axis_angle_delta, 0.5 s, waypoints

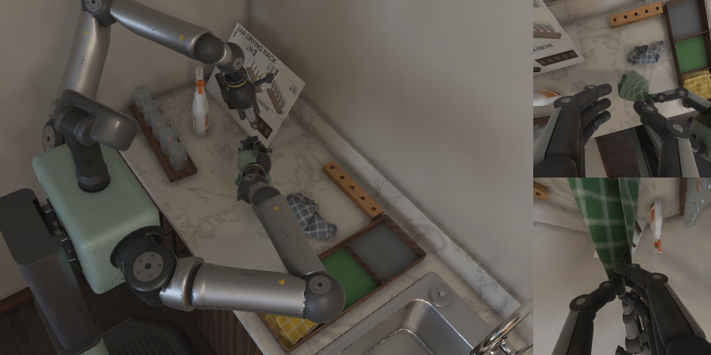R 519 29 1236, 56 75 -34, -80 60 1, 0, tips 0 -8 146, 23 -1 145, 0 10 149, -23 -1 145. L 544 86 1290, 29 -10 -95, -33 -94 0, 32, tips 0 26 145, 23 -24 147, 0 -24 147, -23 -24 147. Base. Camera -118 -777 2320, 42 49 -76, 81 -58 8

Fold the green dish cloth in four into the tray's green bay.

right position: 0.0 0.0 0.0; gripper: 0.0; thumb: 0.0 1.0 -0.4; index: 0.0 0.0 0.0; middle: 0.0 -1.1 -0.4; ring: 0.0 0.0 0.0
left position: -0.2 0.8 0.2; rotation: -0.69 0.10 0.71 4.6; gripper: 2.7; thumb: 0.0 -0.3 -0.1; index: 0.0 0.2 -0.1; middle: 0.0 0.2 0.0; ring: 0.0 0.2 -0.1
base: 0.0 0.0 0.0
